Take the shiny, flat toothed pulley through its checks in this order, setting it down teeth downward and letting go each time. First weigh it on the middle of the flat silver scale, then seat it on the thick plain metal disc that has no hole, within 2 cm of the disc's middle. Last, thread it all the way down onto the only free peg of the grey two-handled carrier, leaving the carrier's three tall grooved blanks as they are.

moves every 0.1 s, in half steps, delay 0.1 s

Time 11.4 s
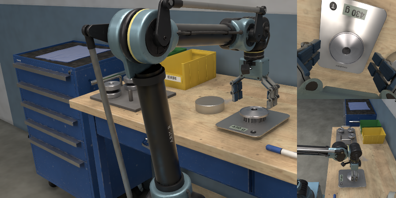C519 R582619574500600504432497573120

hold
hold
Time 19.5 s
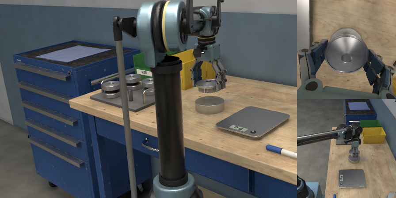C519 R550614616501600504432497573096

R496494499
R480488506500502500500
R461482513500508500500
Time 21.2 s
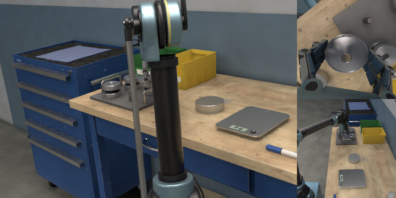C519 R493610639504600502502498600096

R473496508
hold
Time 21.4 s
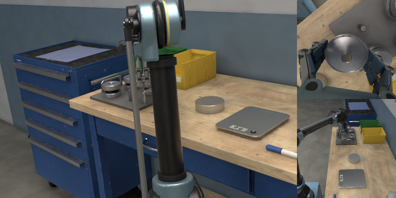C519 R488611641504600503503497600096

hold
hold
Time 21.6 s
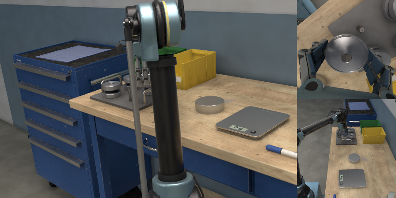C519 R488611641503600503503497600096

R480496506
R460498517
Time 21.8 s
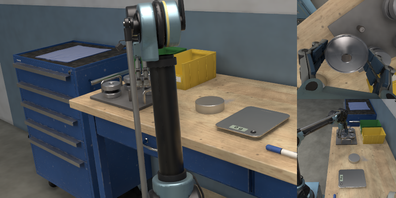C519 R488611641503600503503497600096

R439502528
R433508531
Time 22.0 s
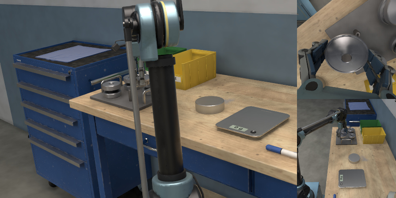C519 R481611644503600503503497600096

R447518525
R471524514
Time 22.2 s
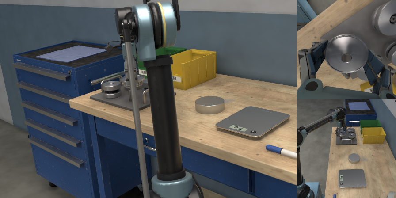C519 R476613647504600502503497600096

R487524505
R494520500
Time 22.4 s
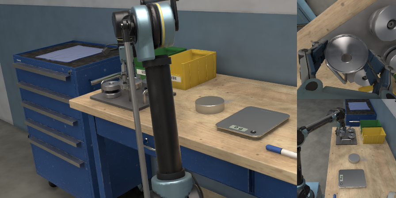C519 R473616648503600503503497600096

R497516497
R499516499
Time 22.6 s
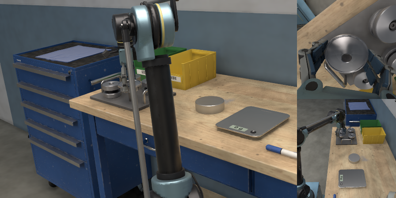C519 R473618648503600503503497600096

R499508499
hold
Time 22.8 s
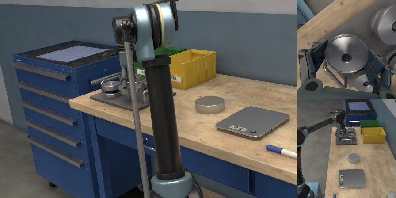C519 R473620648503600503503497600096

hold
hold
R497510497
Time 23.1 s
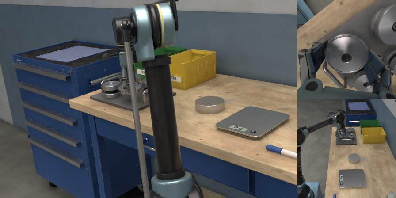C519 R473621648503600503503497600096

R497526497
R499534499
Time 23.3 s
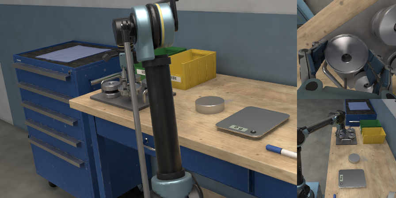C519 R473623648503600503503497600096

R500532500
R500526500
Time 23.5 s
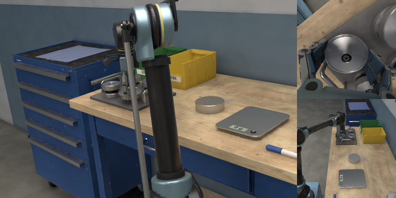C519 R473628648503600503503497600096

R499516499
R497506497
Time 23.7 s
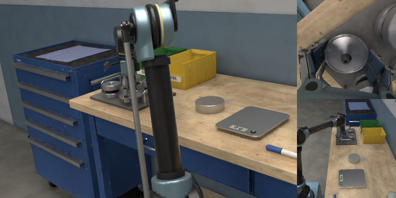C519 R473630648503600503503497600096

hold
hold
R499506499500500500524
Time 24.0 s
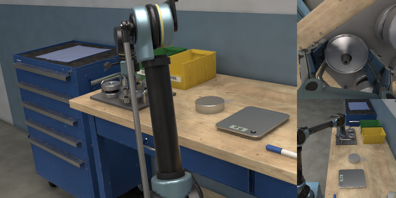C519 R473630648503600503503497600096

hold
R499502499
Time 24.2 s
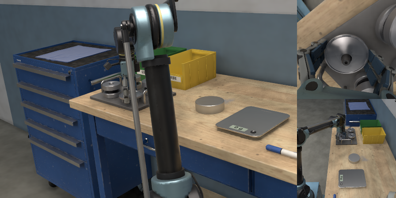C519 R473631648503600503503497600105

hold
hold
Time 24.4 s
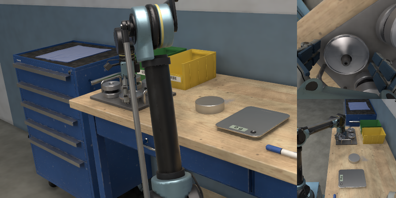C519 R473631648503600503503497600120

hold
R499488499
R499472499
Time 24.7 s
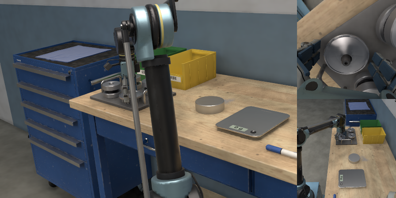C519 R473631648503600503503497600120

R499450499
R499432499
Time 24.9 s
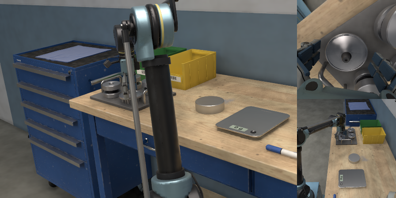C519 R473627648503600503503497600120

R499422499
R497420500
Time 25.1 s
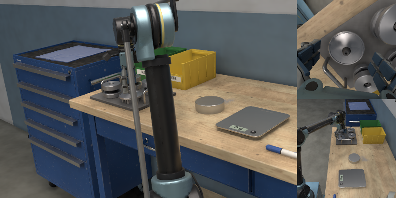C519 R473619648503600502503497600120

R496430499
R497448497
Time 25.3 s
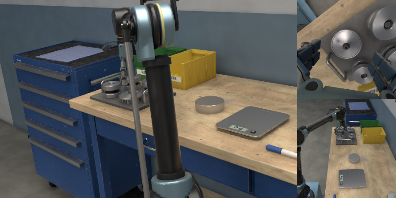C519 R473609648503600502503497600120

R498470496
R500486497
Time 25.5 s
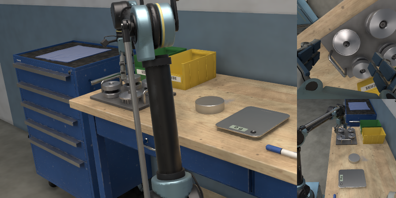C519 R473606648503600503503497600120

R499496499
hold
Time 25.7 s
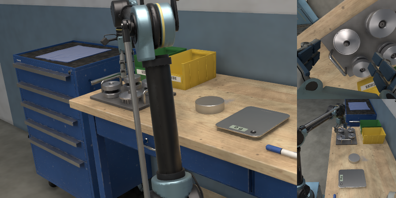C519 R473605648503600503503497600120

hold
hold
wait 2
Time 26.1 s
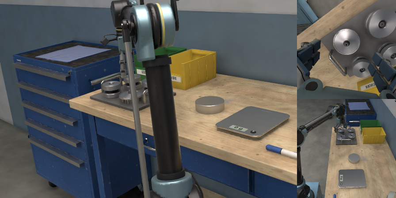C519 R473605648503600503503497600120

hold
hold
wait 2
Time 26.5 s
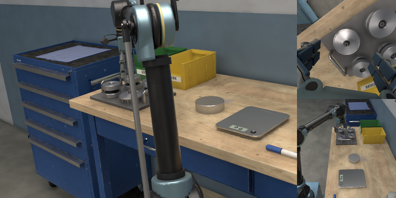C519 R473605648503600503503497600120

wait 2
R496498499
hold
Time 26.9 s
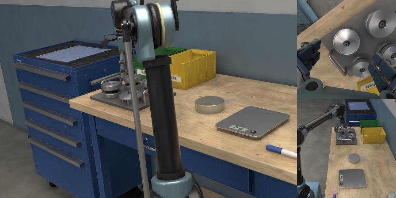C519 R473605648503600503503497600120

hold
hold
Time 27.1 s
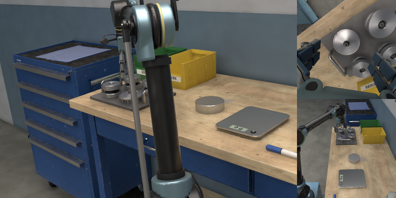C519 R473605648503600503503497600120

hold
hold
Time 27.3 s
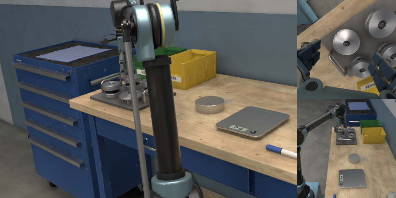C519 R473605648503600503503497600120

hold
hold
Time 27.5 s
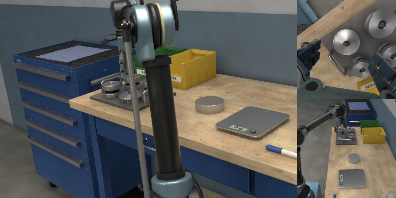C519 R473605648503600503503497600120

done
